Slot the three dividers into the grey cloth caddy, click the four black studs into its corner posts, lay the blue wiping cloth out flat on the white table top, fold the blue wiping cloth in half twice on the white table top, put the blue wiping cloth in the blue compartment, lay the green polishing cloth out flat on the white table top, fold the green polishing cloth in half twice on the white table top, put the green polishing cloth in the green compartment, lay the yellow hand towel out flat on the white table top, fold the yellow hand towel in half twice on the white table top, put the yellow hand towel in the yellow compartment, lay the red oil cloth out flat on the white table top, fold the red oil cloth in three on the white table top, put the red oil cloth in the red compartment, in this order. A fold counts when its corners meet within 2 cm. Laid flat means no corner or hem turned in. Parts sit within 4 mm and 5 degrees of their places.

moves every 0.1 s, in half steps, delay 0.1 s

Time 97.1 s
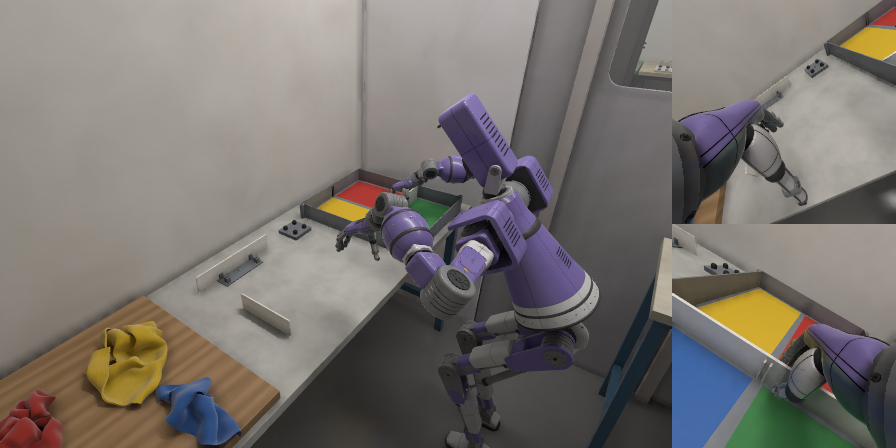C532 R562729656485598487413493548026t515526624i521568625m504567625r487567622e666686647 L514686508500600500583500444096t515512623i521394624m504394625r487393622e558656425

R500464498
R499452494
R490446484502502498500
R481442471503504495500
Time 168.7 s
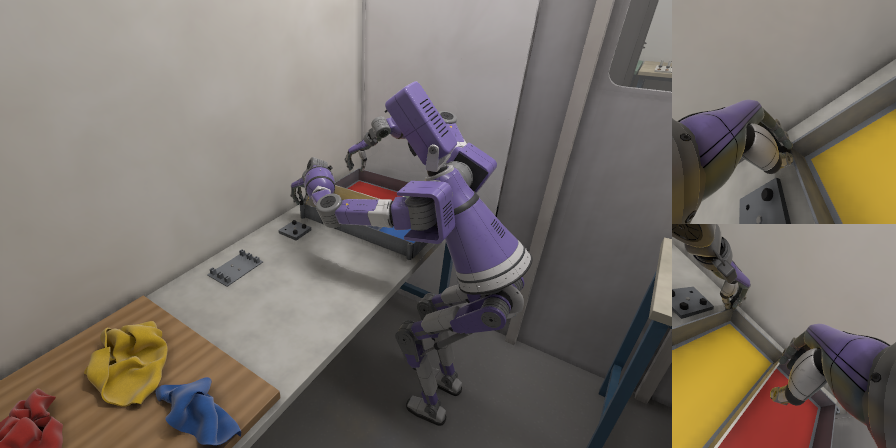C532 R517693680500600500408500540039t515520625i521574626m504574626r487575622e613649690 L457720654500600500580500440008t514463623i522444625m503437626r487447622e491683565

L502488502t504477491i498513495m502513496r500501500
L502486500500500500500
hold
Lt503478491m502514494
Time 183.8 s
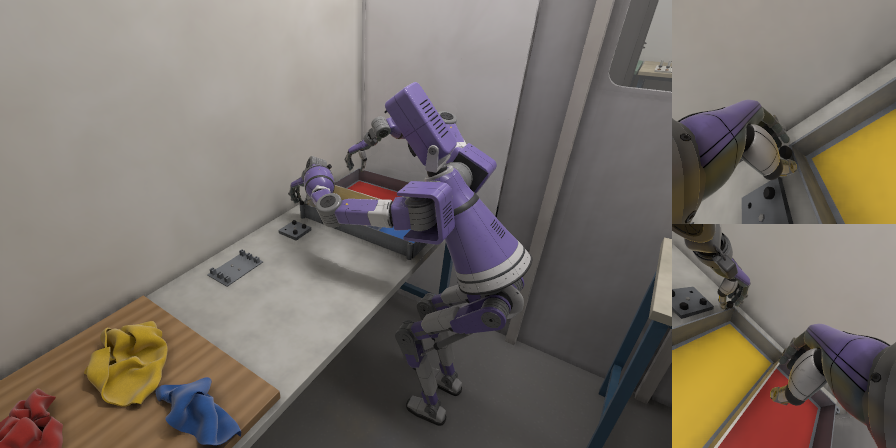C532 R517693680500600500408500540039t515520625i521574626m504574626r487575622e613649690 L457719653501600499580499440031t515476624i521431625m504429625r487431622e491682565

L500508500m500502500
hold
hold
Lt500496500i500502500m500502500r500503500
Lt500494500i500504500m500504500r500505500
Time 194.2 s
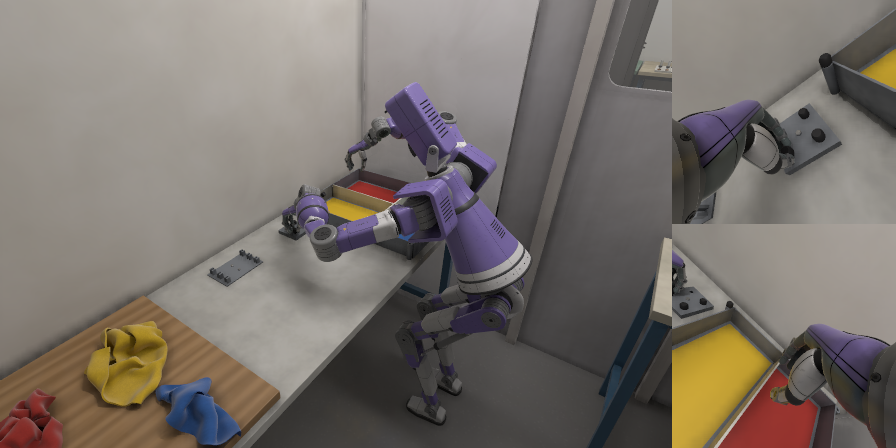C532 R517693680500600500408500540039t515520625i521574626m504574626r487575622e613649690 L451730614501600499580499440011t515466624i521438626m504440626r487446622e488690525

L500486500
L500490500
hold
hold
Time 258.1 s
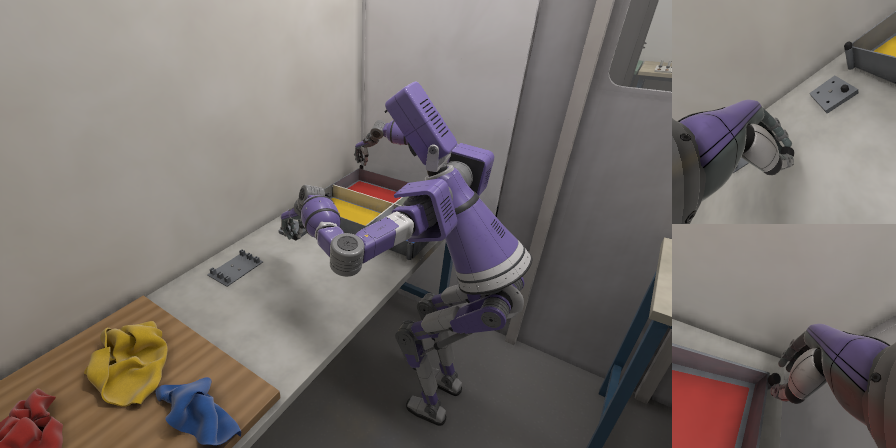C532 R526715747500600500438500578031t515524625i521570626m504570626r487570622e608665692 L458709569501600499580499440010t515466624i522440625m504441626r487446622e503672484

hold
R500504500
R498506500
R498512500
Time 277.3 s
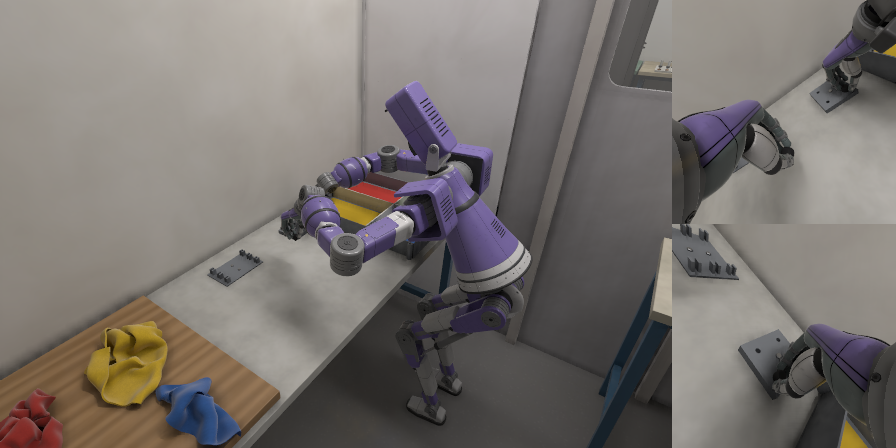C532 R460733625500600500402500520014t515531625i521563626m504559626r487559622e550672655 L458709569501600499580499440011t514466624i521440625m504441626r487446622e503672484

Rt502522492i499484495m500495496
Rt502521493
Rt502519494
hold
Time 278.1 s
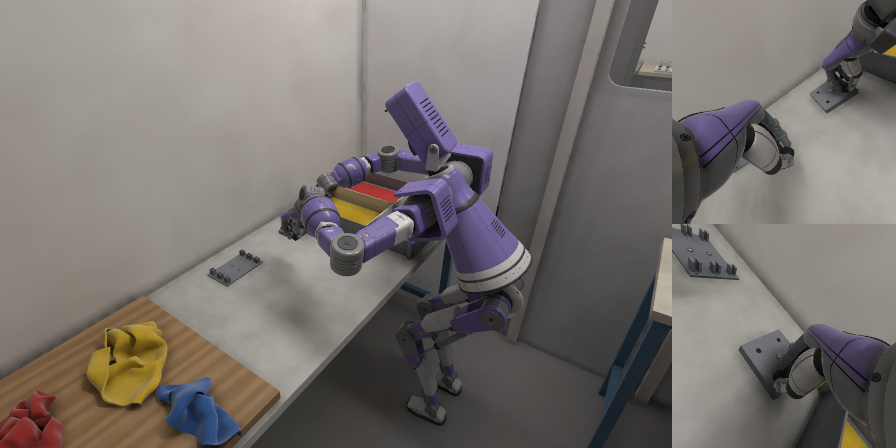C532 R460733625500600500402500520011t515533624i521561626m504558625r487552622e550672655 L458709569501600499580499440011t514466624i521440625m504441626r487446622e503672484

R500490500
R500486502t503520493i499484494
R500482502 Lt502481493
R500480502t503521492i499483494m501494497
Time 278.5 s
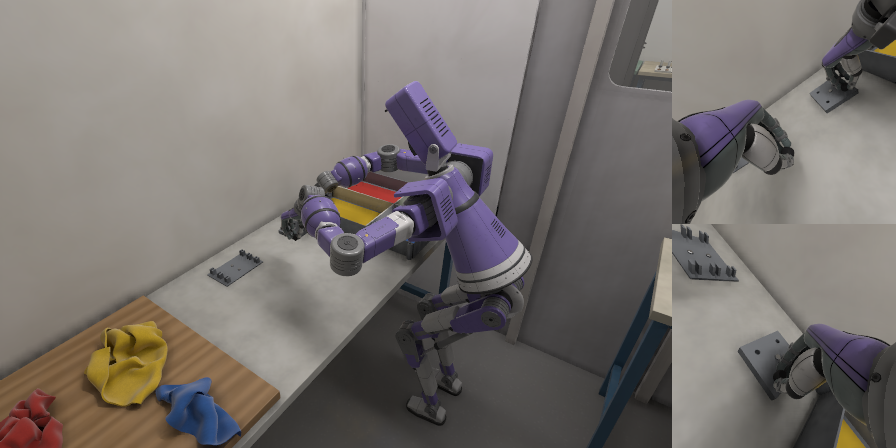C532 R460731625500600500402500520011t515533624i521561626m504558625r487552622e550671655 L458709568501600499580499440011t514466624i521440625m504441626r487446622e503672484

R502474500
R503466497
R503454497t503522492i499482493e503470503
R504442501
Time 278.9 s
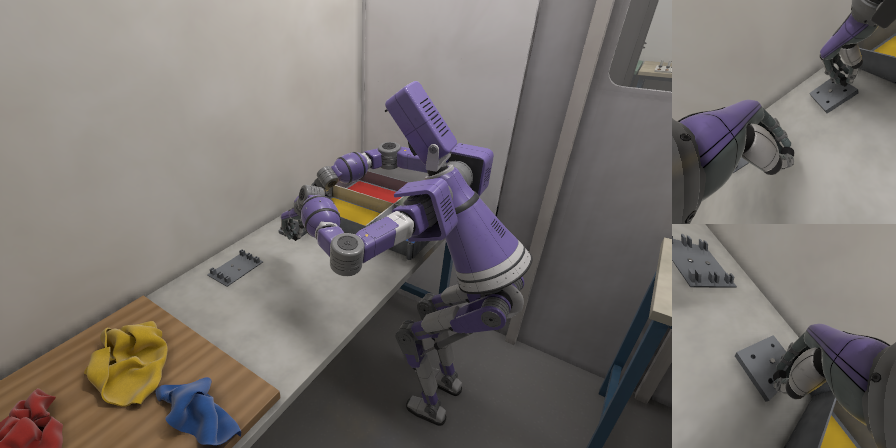C532 R460725625500600500402500520011t515534624i521561626m504558625r487552622e551669656 L458709569501600499580499440010t515466624i521440625m504441626r487446622e503672484

R514436507500502500500
R529442518500506500500t503523491i498482493m500493497
R545460535500510500500t504525490i498481493
R561482552500514500500t504526489i498480492m500492497e550478559
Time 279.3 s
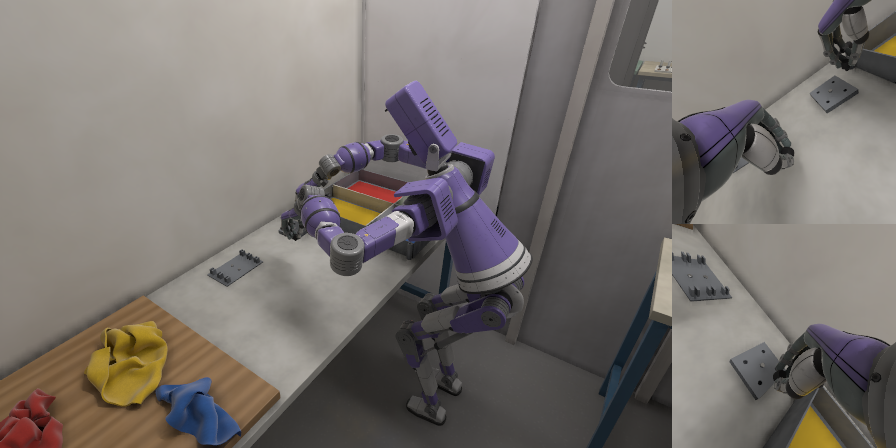C532 R464713627500600501402500522011t515534624i522561626m504558625r487552622e553661659 L458709568501600500580499440010t515466624i521440625m504441626r487446622e503672484

R572498564500516498500
R578500567500518498500
R582496566500518498500e571488560
R583494559500518498500
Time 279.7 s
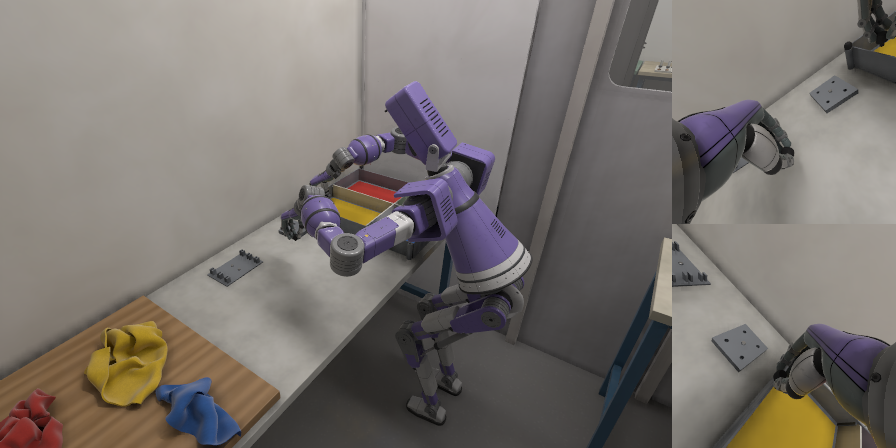C532 R478710640499600500406499533010t515534624i521561626m503558625r487552622e566658673 L458709569501600500580499440010t515466624i521440625m504441626r487446622e503672484

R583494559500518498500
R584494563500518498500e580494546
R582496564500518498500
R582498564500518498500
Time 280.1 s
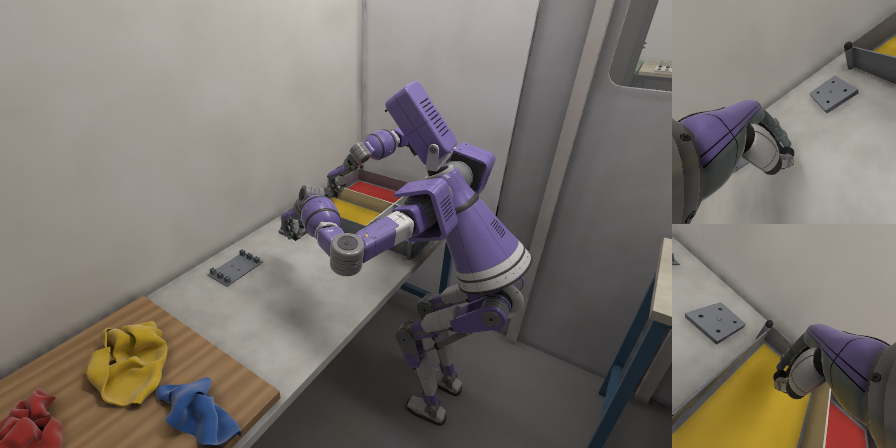C532 R497709653499600500411499546010t515534624i521561626m503558625r487552622e582656684 L458709569501600500580499440010t515466624i521440625m504441626r487446622e503672484

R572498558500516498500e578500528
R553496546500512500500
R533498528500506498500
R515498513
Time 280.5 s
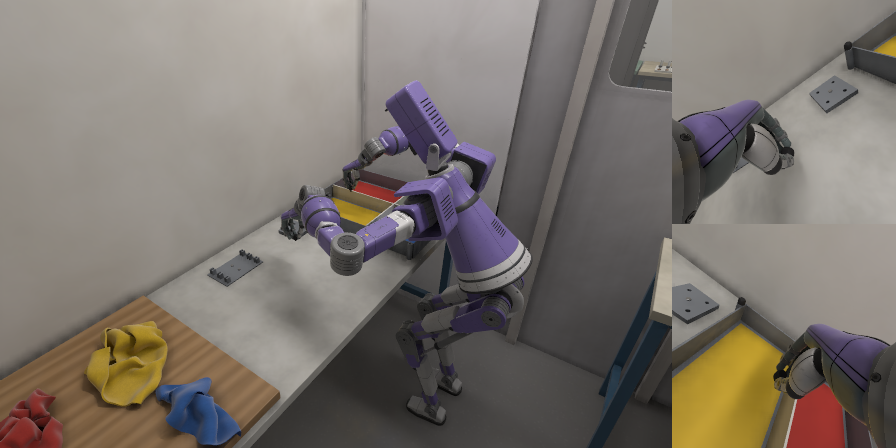C532 R512708665499600500417499556000t516542621i521554624m504555624r487552622e598657690 L458709569501600500580499440010t515466624i521440625m504441626r487446622e503672484

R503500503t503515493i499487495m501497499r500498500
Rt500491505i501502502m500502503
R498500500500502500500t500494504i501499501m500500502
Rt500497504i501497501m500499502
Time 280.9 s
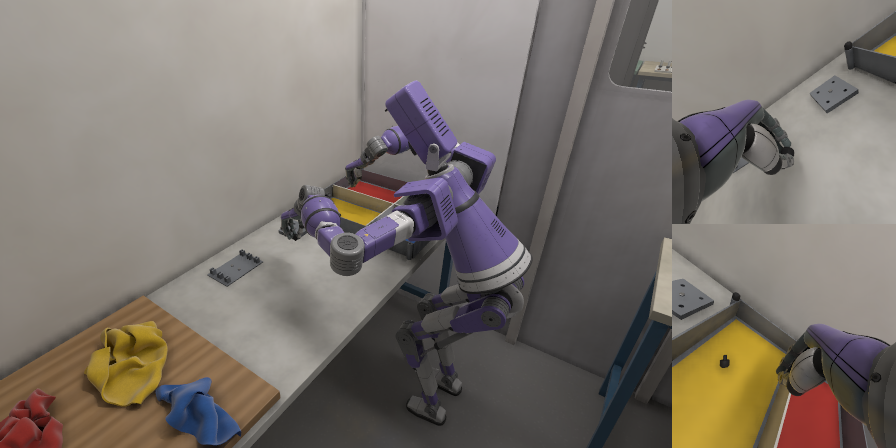C532 R514708667500600500417500556000t515545621i520554625m504552624r487551622e601657690 L458709568501600499580499440010t515466624i521440625m504441626r487446622e503672484

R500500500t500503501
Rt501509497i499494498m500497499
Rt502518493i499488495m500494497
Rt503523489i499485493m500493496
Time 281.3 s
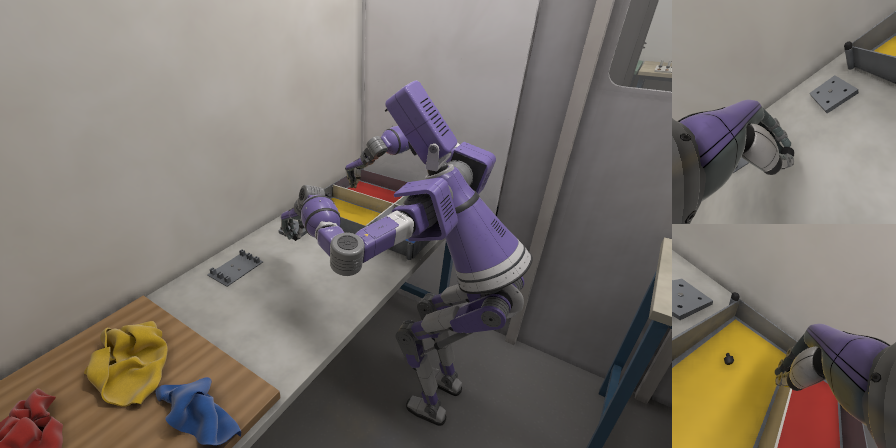C532 R514708667500600500418500557000t515542625i521552626m504551625r487551622e600657690 L458709569501600499580499440010t515466624i521440625m504441626r487446622e503672484

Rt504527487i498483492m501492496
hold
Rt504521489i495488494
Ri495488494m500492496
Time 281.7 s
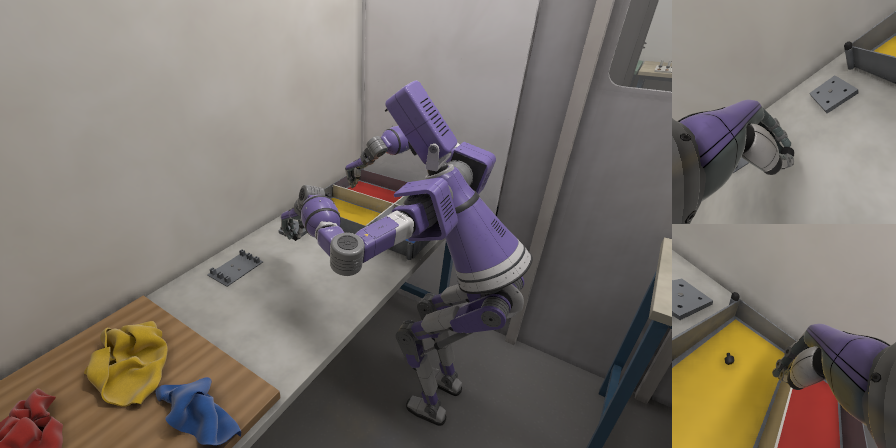C532 R514708667500600500418500557000t515549622i524548624m505550625r487551622e600657690 L458709569501600499580499440010t515466624i521440625m504441626r487446622e503672484

Ri496487494
hold
Rt503517491i495491495
Rt502506498i496502501m501493495r501498498
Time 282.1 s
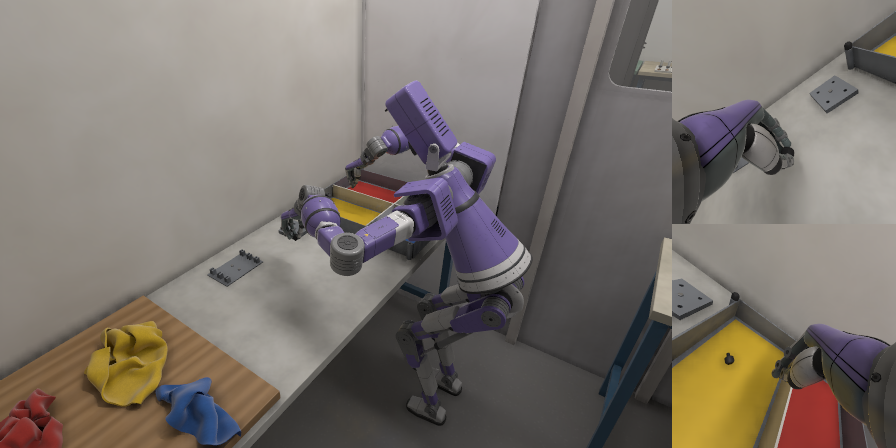C532 R514708667500600500418500557000t515551621i525545624m504550625r487551622e600657690 L458709569501600499580499440010t515466624i521440625m504441626r487446622e503672484

Rt500482505i495529506m502486477r502489486
Rt498458506i493549503m502488459r503483465
Rt500449504i495548499m502494455r501489456
Rt498452497i496533495m501503473r500502463
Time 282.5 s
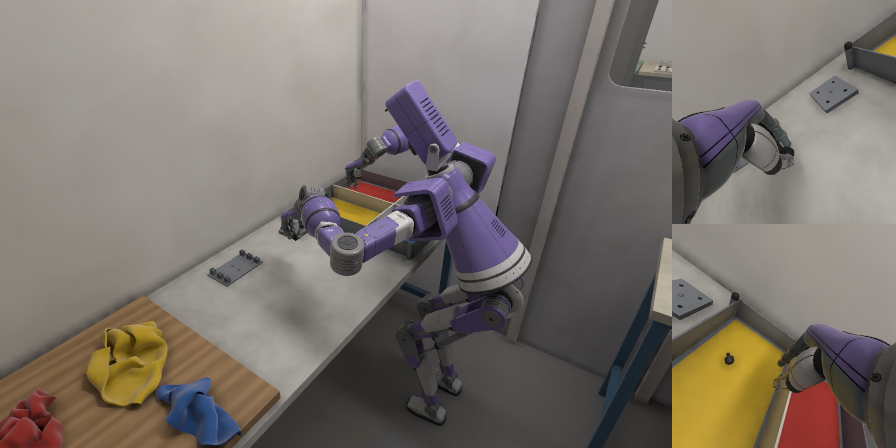C532 R514708667500600500418500557019t515525627i520582629m506537594r489534596e600657690 L458709569501600499580499440010t515466624i521440625m504441626r487446622e503672484

Rt501472495i496517495r501505481
Rm500502497
Rm500502497r500502497
Rt500502501i499500500
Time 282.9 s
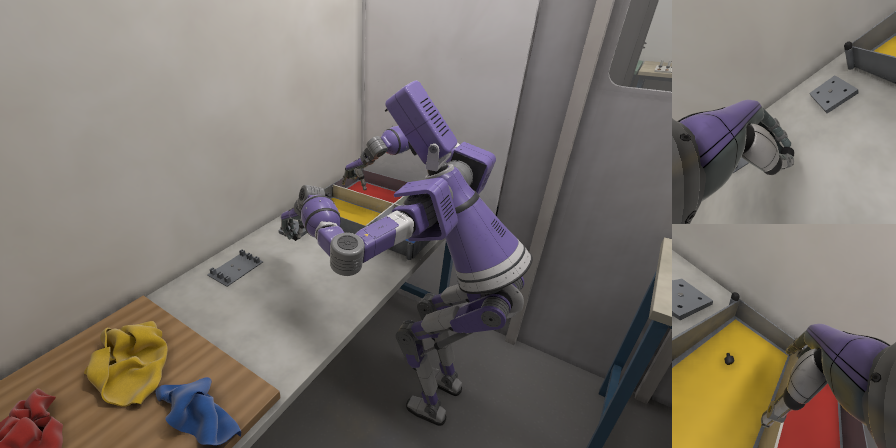C532 R514708667500600500418500557068t515489623i515603625m506542576r490538568e600657690 L458709569501600499580499440010t515466624i521440625m504441626r487446622e503672484

R497502497498504502500t500501501i500501500
R492504493497510505500t500504501i500499500
R485506489495516507500t500505502i500498501r500500499
R480508486494522512500t500511502i500492502m500500498r500500498
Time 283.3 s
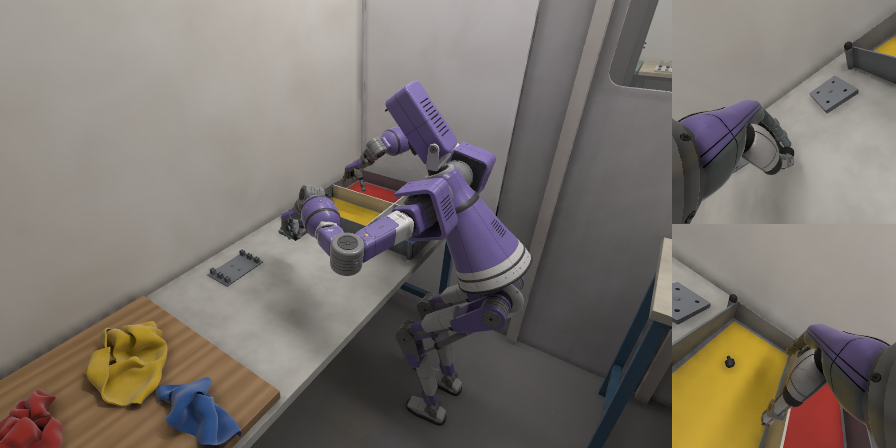C532 R512708666497600498421499561065t515492624i515600625m506543574r490540566e600657690 L458709569501600499580499440010t515466624i521440625m504441626r487446622e503672484

R480510484492526512500t500504500i500499500m499500500r500500499
R478510484490526512500t500504499i500497499m500500501e474504494
R479508486490526512500i500494499m500500501r500500501
R480508484493526514500t500504499i500497499
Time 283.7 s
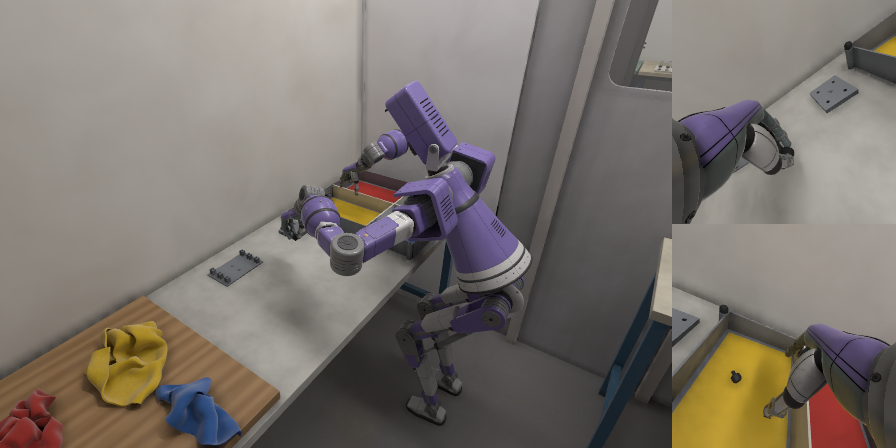C532 R507710662488599493434497575056t515499624i515595626m506543574r490540565e594659689 L458709569501600499580499440010t515466624i521440625m504441626r487446622e503672484

R482510482493528514500t500506500i500496500
R480510482492528512500t500507500i500494500
R478508482492526512500t500507500i500489500
R480510482492526512500t500507500i500495500
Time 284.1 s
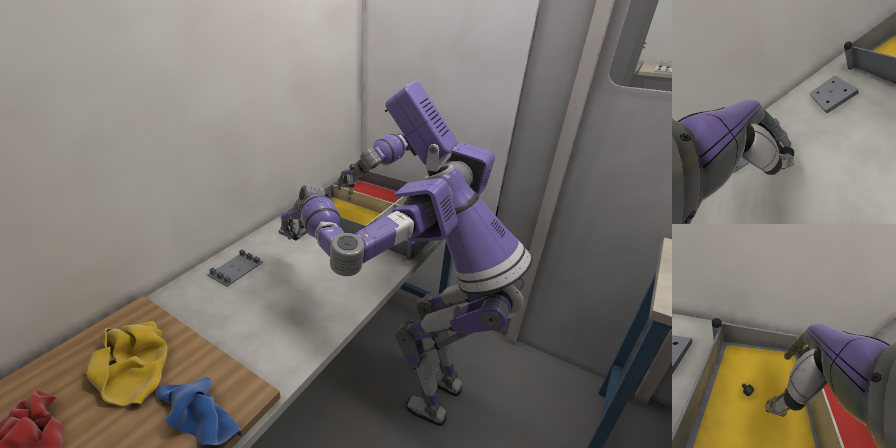C532 R502712658477597491452496587046t515505624i515588625m506544574r490540566e587661687 L458709569501600499580499440010t515466624i521440625m504441626r487446622e503672484

R480512484491526514500t500510500i500495500
R480512484491526514500t500506500i500494500e470512486
R482512485492526512500t500509500i500489500
R487516487494524510500t500502500i500496500
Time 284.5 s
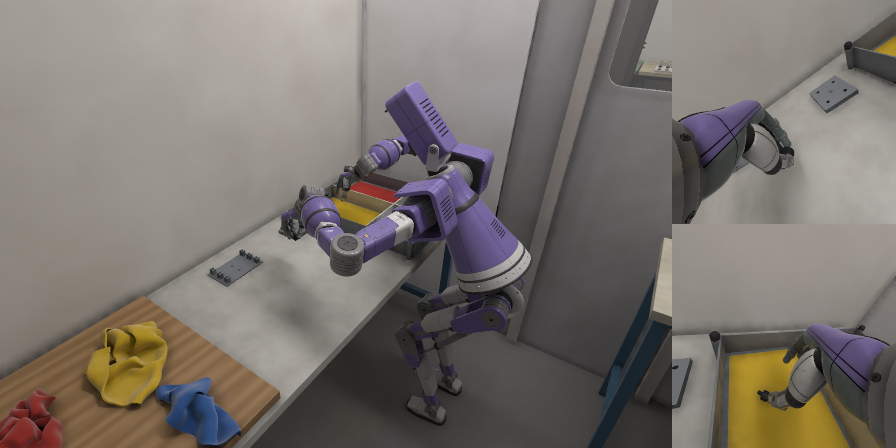C532 R498714655465593491470498595032t515514624i515579625m506544574r490540566e581665684 L458709569501600499580499440010t515466624i521440625m504441626r487446622e503672484

R491524488495516507500t500498500
R494532493t500502500i500497500
R495540497t500504500
R496542499e495518495
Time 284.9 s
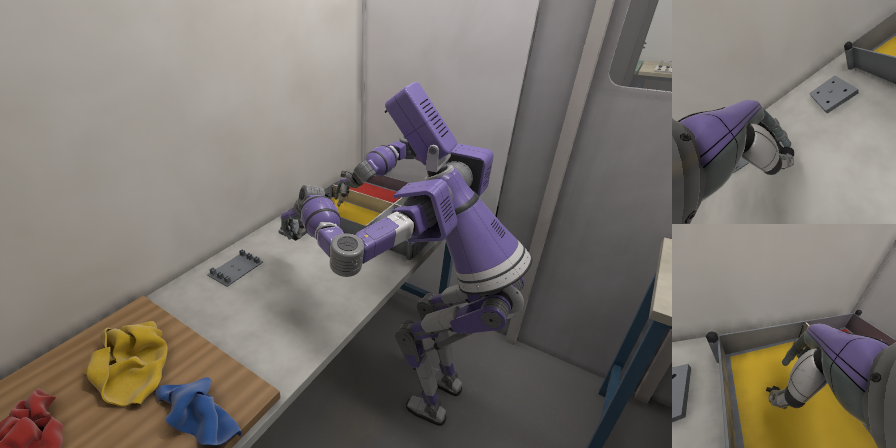C532 R496720653460591492480500598028t515516624i515574626m506543574r490540566e576669681 L458709569501600499580499440010t515466624i521440625m504441626r487446622e503672484

R498538498i500496500
R500528500t500512498i501487497m500500498r500500498
R502518502t500502500i500501500m500500501r501500500
Rm500500501r500500501
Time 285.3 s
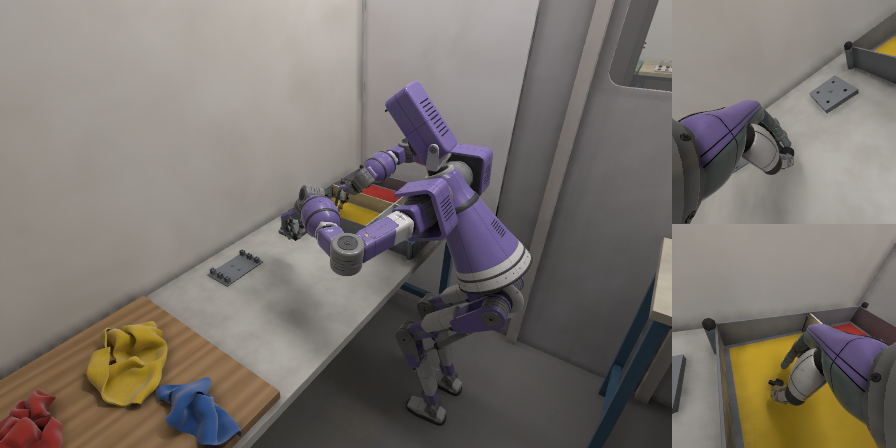C532 R495728653461592492479500598014t515525623i516565624m506543573r490540565e575673680 L458709569501600499580499440010t515466624i521440625m504441626r487446622e503672484

R500500500i499507501m500500501r500500501
hold
hold
R500502500
R498506500
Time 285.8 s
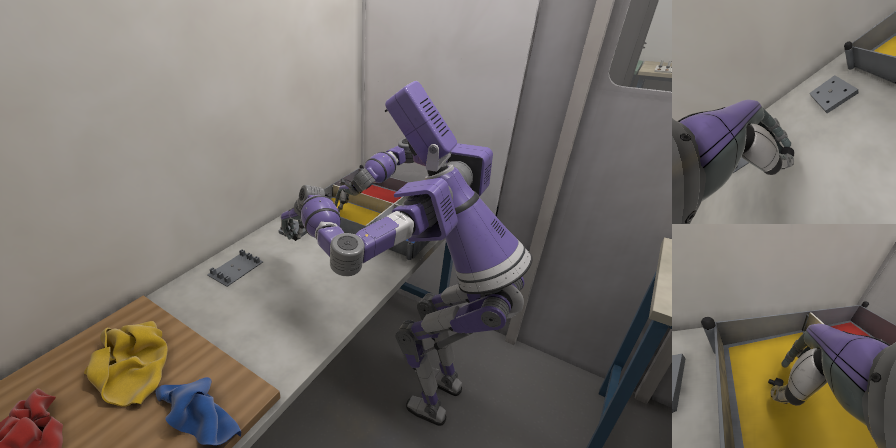C532 R495728653460591492479500598021t515522624i515572625m506543574r490540566e575673680 L458709569501600499580499440010t515466624i521440625m504441626r487446622e503672484

R498510500
R498512502
R498514502i500499500
R498516502
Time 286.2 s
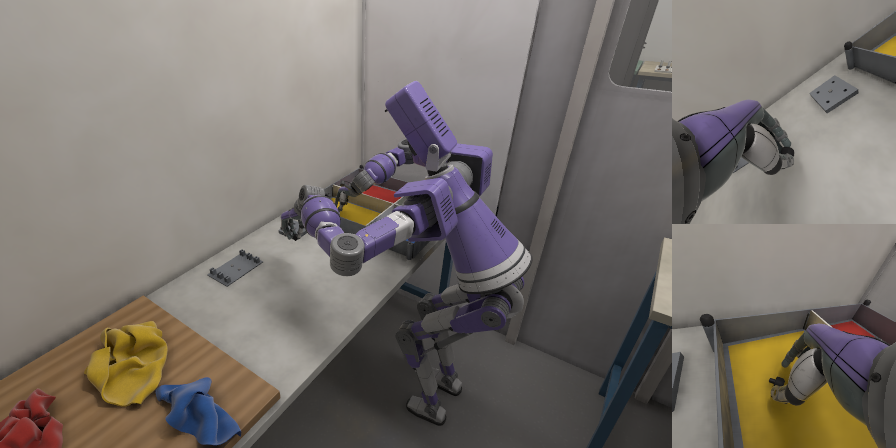C532 R495730653460591492480500598021t515522624i515572625m506543574r490540566e575674680 L458709569501600499580499440010t515466624i521440625m504441626r487446622e503672484

R498516500
R498516500
R500518500
R500516500e500502498
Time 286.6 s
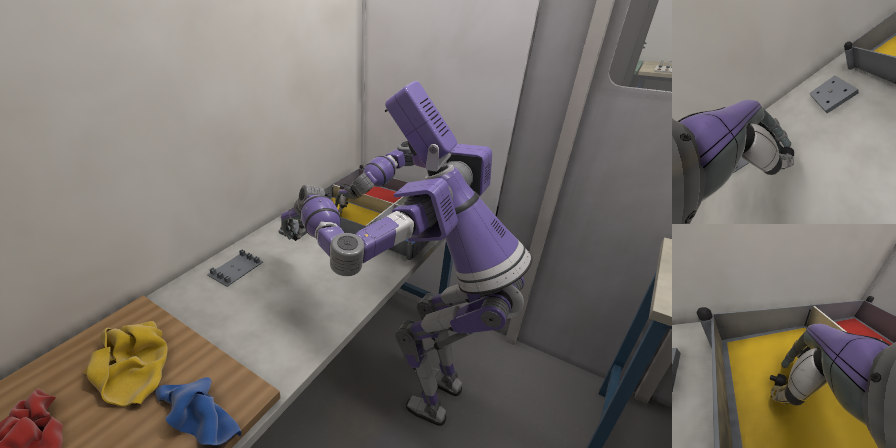C532 R494734653460591492480500598021t515522624i515571625m506543574r490540566e575677680 L458709568501600499580499440010t515466624i521440625m504441626r487446622e503672484

R500512500
R500508500
R500506498
hold
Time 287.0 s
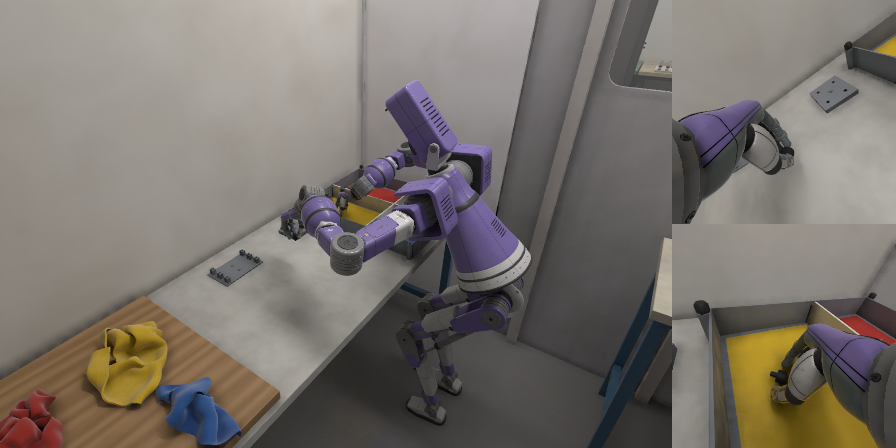C532 R494736653460592492480500598021t515522624i515571625m506543574r490540566e575677679 L458709569501600499580499440010t515466624i521440625m504441626r487446622e503671484

R500500500
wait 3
R502500500
hold
hold
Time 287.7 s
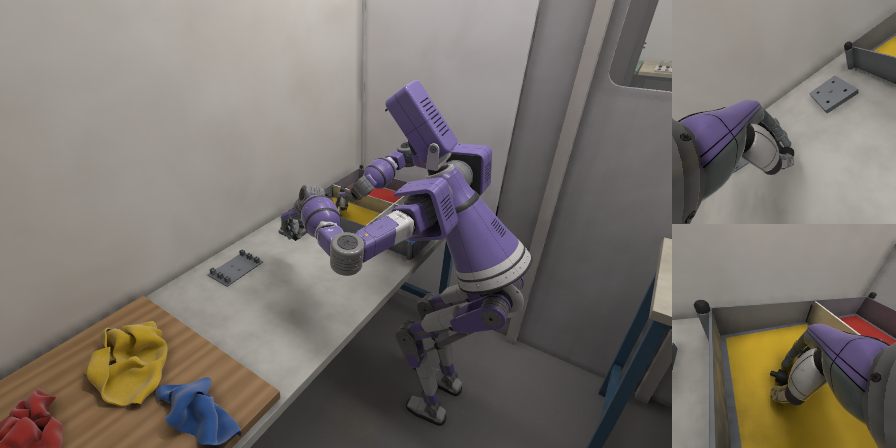C532 R495736653460591492479500598021t515522624i515571625m506543574r490540566e575678679 L458709569501600499580499440010t515466624i521440625m504441626r487446622e503671484

Rt500501500
Rt500505500i500496500
hold
Ri500496500
Rt500504500i500496500
Ri500496500
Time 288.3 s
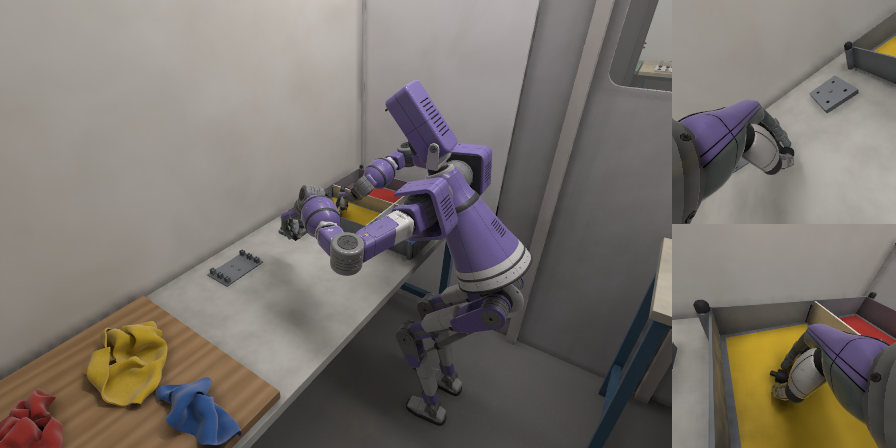C532 R495736653460591492480500598014t515526624i515567625m506543574r490540566e575678679 L458709569501600499580499440010t515466624i521440625m504441626r487446622e503671484

Rt500503500i500496500
Rt500504500i500495500
Ri500495500
Rt499501500i500497500
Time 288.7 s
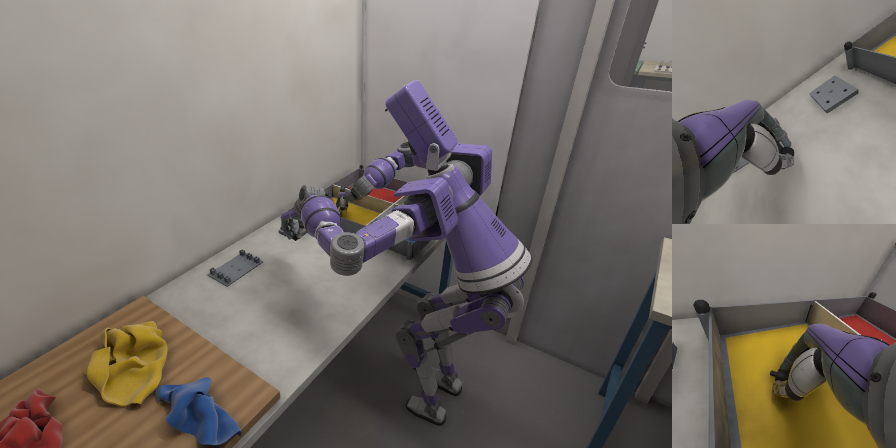C532 R495736653460591492480500598008t515530624i515563626m506543574r490540566e575678679 L458709569501600499580499440010t515466624i521440625m504441626r487446622e503671484

Rt500504498i501495498
Rt501511497i502489496m500500497r500500497
Rt502517494i503484494
Rm500500497r500500497
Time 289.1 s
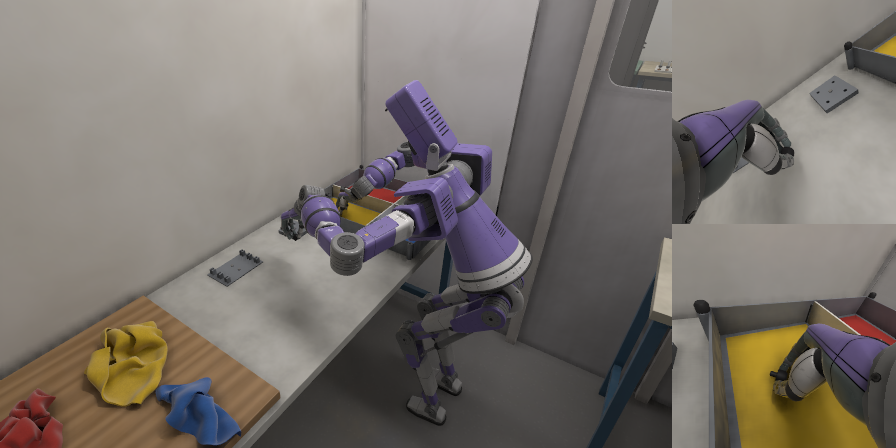C532 R495736653460591492479500598006t515531624i516561625m506543573r490540564e575678679 L458709569501600499580499440010t515466624i521440625m504441626r487446622e503671484

Rm500500497r500500497
Rm500500497
Rm500500497r500500497
hold
R500496500t502515496m500500497r500501497
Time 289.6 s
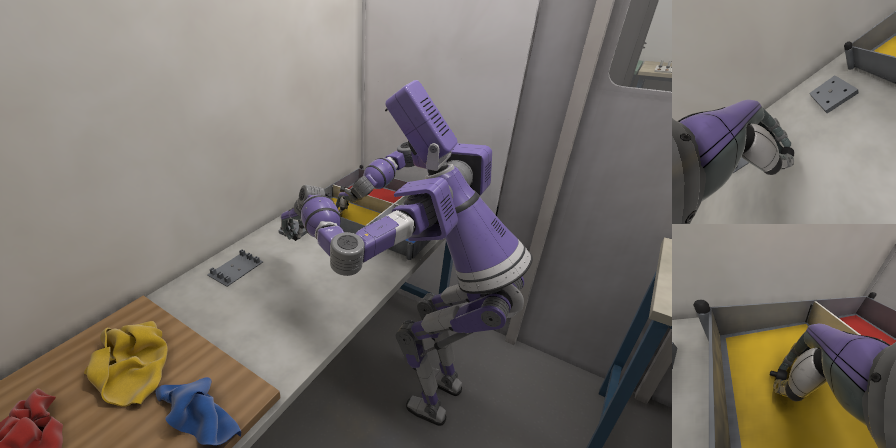C532 R495736653460591492479500598005t515532623i516561625m507544569r490540561e575678679 L458709569501600499580499440010t515466624i521440625m504441626r487446622e503671484

R500492500
R500488502
R500486500t502516495m500500497r500501498
R500484500
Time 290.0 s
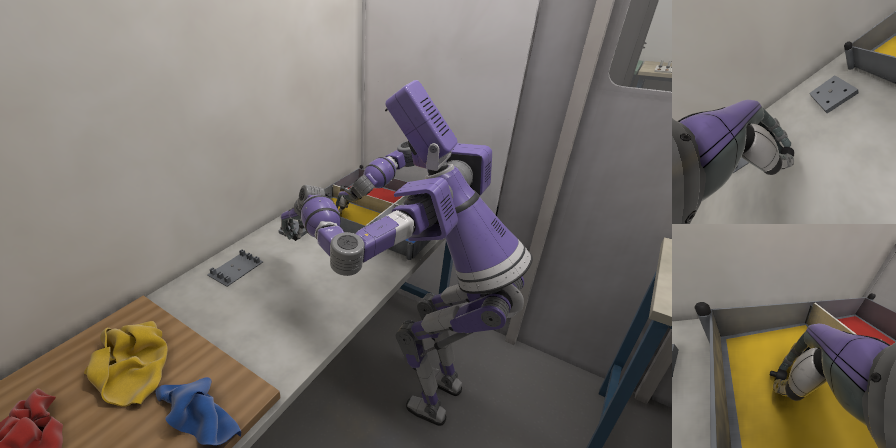C532 R495735653460591492479500598006t515532624i516561625m507544566r490541558e575677680 L458709569501600499580499440010t515466624i521440625m504441626r487446622e503671484

R500484500
R500488500m500501499r500501499
R498492500
R498494500
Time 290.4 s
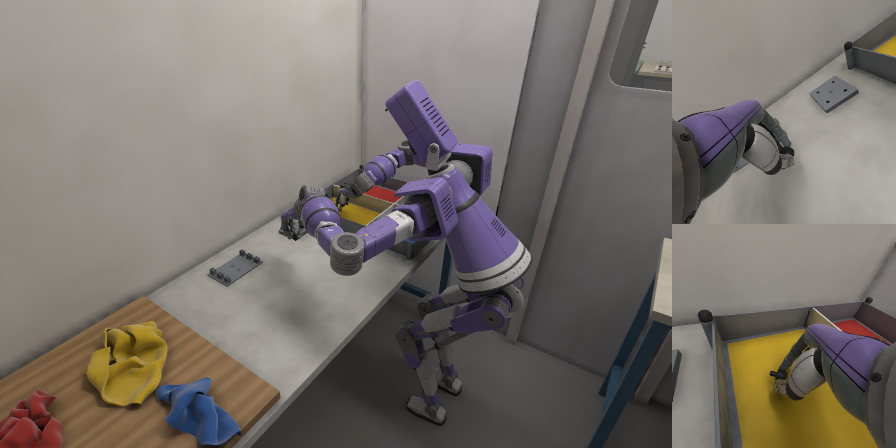C532 R495732653460591492480500598006t515532624i516561625m507544563r490542556e575676680 L458709569501600499580499440010t515466624i521440625m504441626r487446622e503671484

hold
hold
R505490503
R510476506e510482510
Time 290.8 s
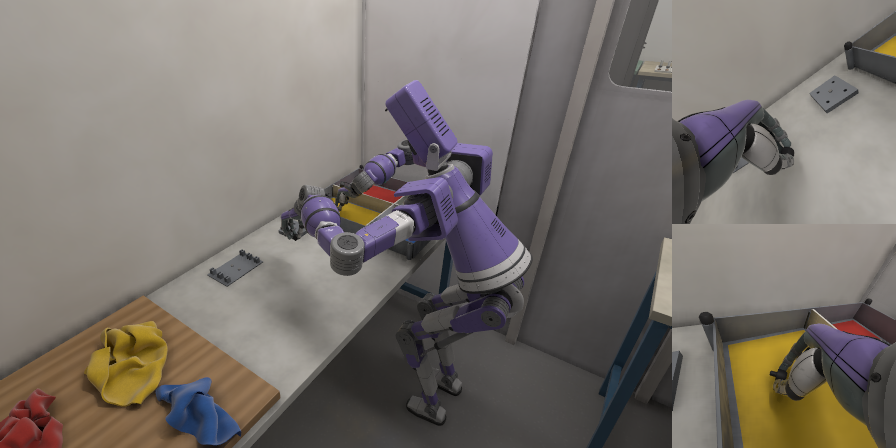C532 R494731653460591492479500598006t515532624i516561625m507545563r490543556e575675680 L458709569501600499580499440010t515466624i521440625m504441626r487446622e503671484

R515460511
R518450515
R518442516
R516444517e523466513
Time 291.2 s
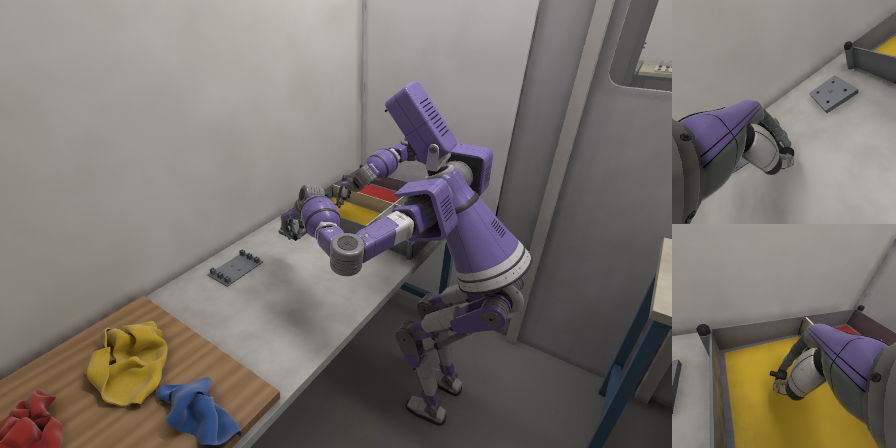C532 R497723655460591492480500598006t515532624i516561625m507545563r490543556e579671683 L458709568501600499580499440010t515466624i521440625m504441626r487446622e503672484

R516440517
R516442515
R511454512
R508470510t503516495
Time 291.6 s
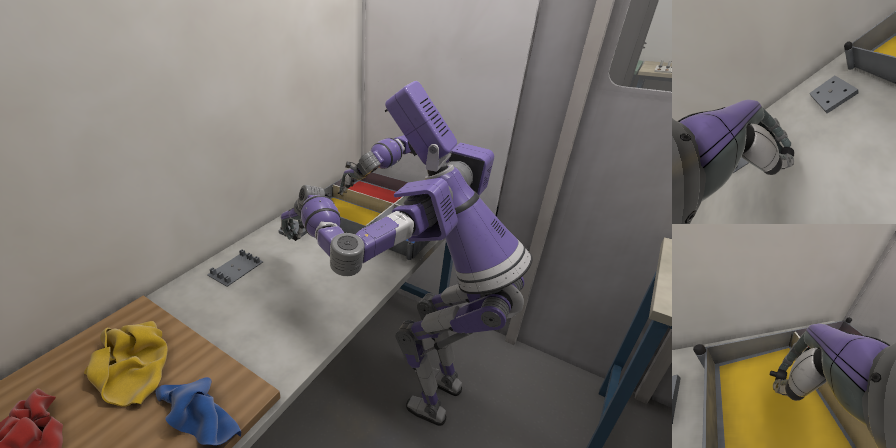C532 R501710659460591492479500598006t515532624i516561625m507545563r490543556e584664685 L458709569501600500580499440010t515466624i521440625m504441626r487446622e503672484

R506484507
R502496502
hold
hold
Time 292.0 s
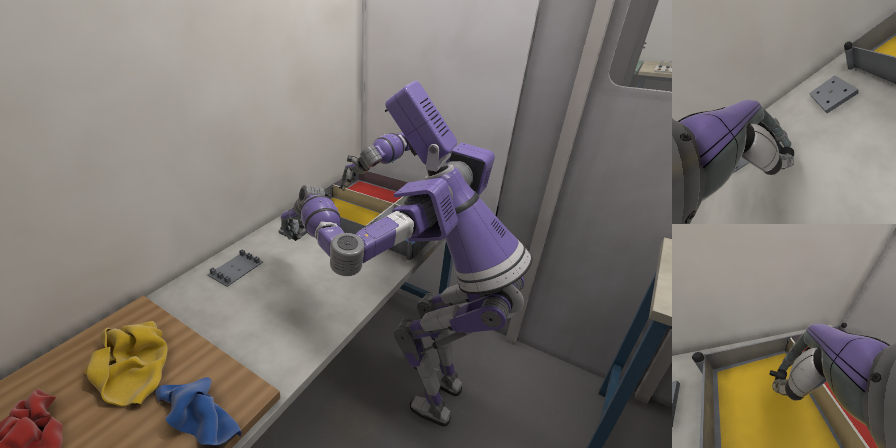C532 R502706660460591492479500598006t516532624i516561625m507545563r490543556e586662686 L458709569501600499580499440010t515466624i521440625m504441626r487446622e503672484

B497501500
B489503500
Lt502482494m501508496 B477506500
B465510500
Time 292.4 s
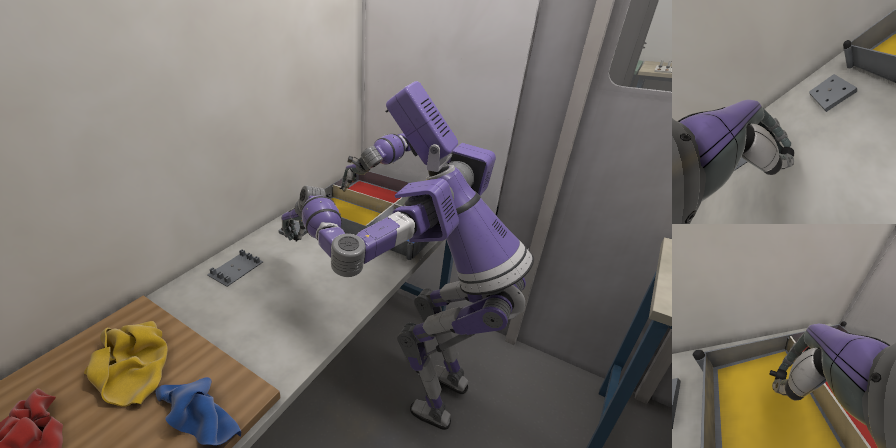C532 R504707658461592492480500598006t516532624i516561625m507545563r490543556e587662684 L459709567501600499580499440010t515466624i521440625m504441626r487446622e504672483

B455513499
B448515499
B442517499
B440517500
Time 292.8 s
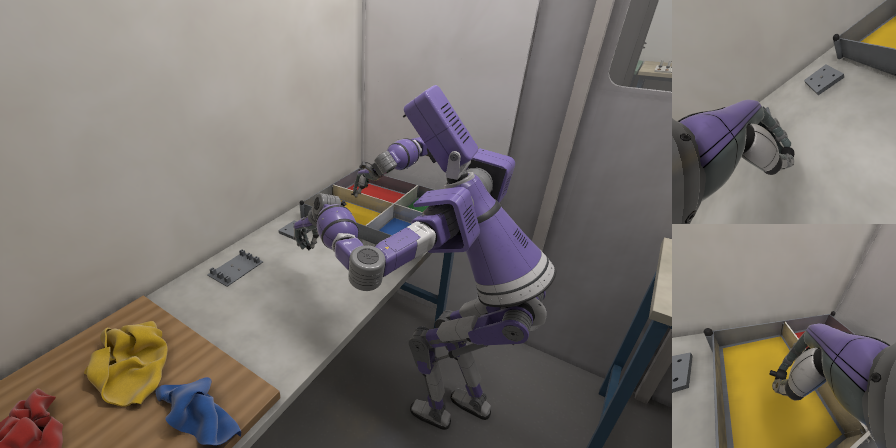C532 R518706642460592492480500598006t516532624i516561625m507545563r490543556e599662670 L473709550501600499580499439011t515466624i521440625m504441626r487446622e516672468

B439518500
B441517500
B447515499
B454513499
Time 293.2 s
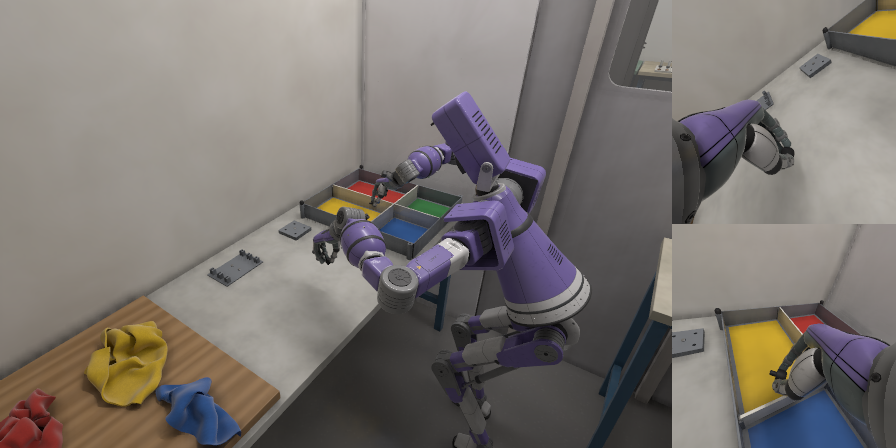C532 R535706620460591492480500598006t516532624i516561625m507545563r490543556e617662648 L490709528501600500580499439010t515466624i521440625m504441625r487446622e534672447

B463511499
B473508500
R497502503 B484504500
hold
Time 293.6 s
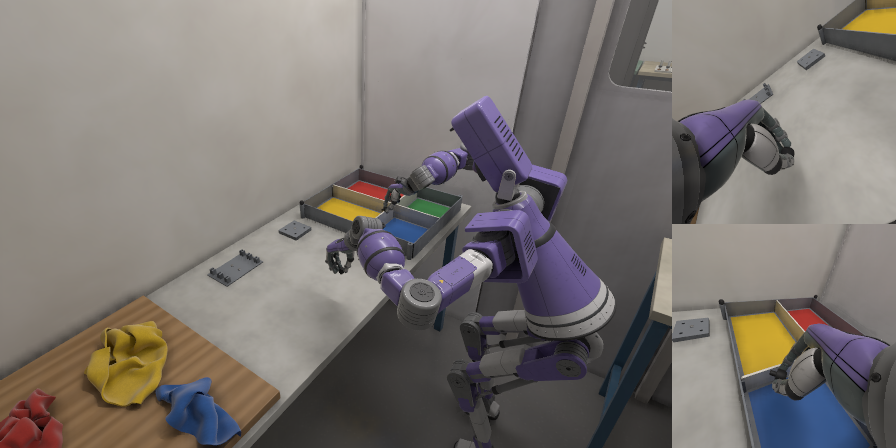C532 R545706608460591492480499598006t516532624i516561625m507545563r490543556e628662634 L500709517501600500579499439010t515466624i521440625m504441625r487446622e545672433

hold
hold
hold
hold
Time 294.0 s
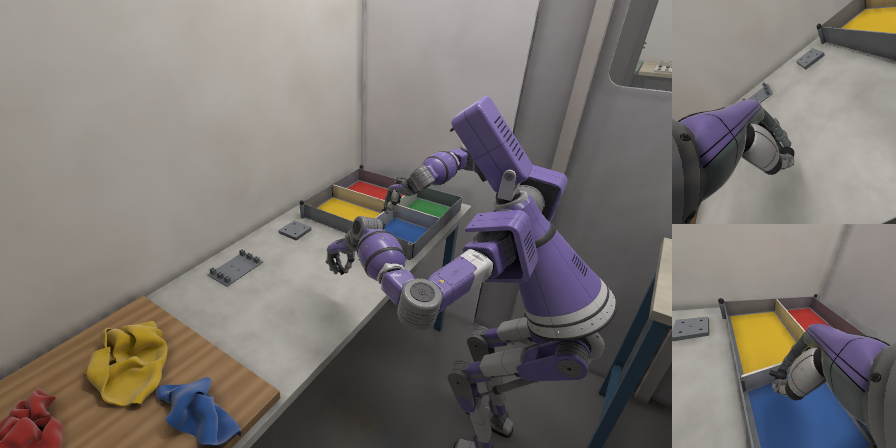C532 R545706609460592492480500598006t516532624i516561625m507545563r490543556e629662634 L500709517501600499579499439010t515466624i521440625m504441625r487446622e546672432

hold
hold
R508500510503498495500 L508500507
R517500521506494490500 L515500511500502500500
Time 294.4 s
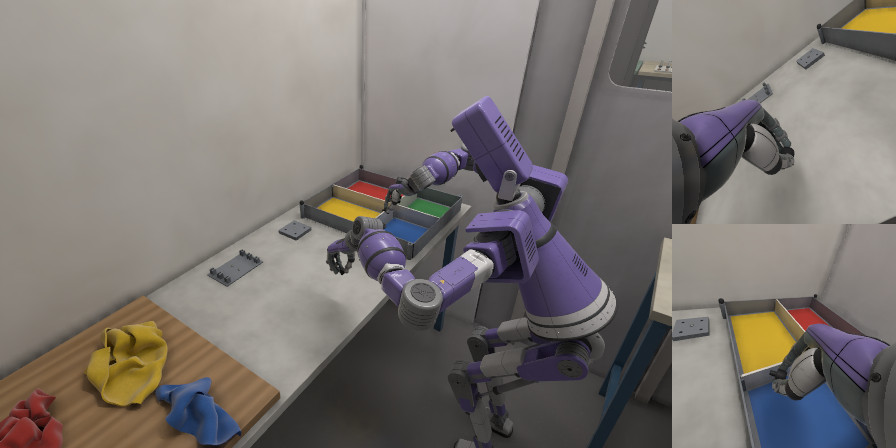C532 R546706609461592492480500598006t516532624i516561625m507545563r490543556e629662634 L500709517501600499579499439010t515466624i521440625m504441625r487446622e546672432

R525500531511492487500 L525500519500504500500
R529498539515490482500 L532500526500504500500
R532494542516488480500 L537500529500504500500
R532492542516488480500e528480508 L535502527500504500500
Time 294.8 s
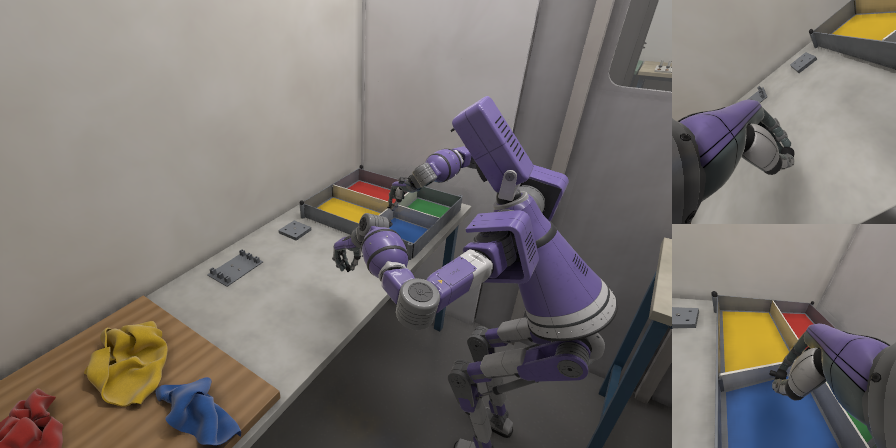C532 R552706616472596499473493596006t516532624i516561625m507545563r490543556e633661635 L506709521501600499578499437010t515466624i521440625m504441625r487446622e545673434

R530494541516490480500 L532502524500504500500
R530492541516490480500 L530502526500504500500
R530494542516488480500 L533502528500504500500
R532496542516488480500 L537502529500504500500
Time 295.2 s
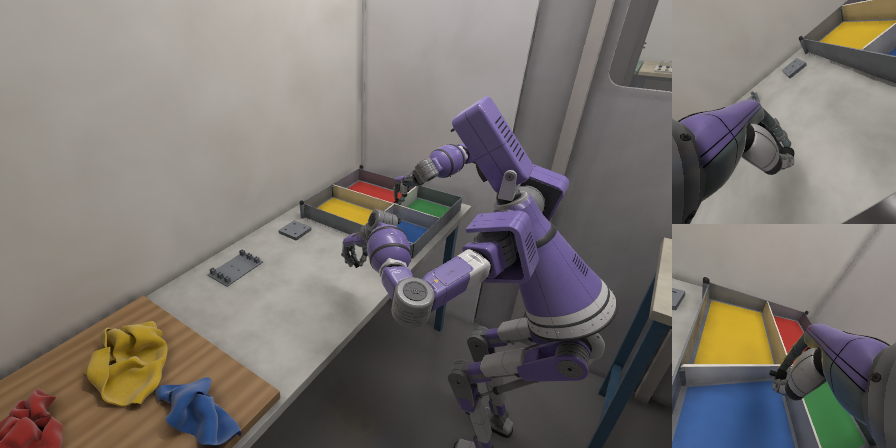C532 R559704625486599509463487592006t516532624i516561625m507545563r490543556e639658637 L513709527500600499576499435010t515466624i521440625m504441625r487446622e542674437

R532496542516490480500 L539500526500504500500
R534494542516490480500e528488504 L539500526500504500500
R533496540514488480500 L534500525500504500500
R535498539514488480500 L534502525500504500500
